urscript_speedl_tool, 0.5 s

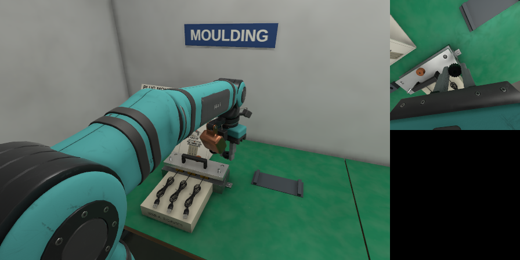R 98 443 620, 1 100 0, 74 -1 -67, 28. Base. Camera 1382, -2 48 88, 100 3 0

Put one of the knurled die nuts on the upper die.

speedl(in_tool([-0.022, -0.017, 0.061, -0.01, -0.01, -0.05]), a=5)
rq_move(255)
set_base([0.000, 0.000, 0.000])
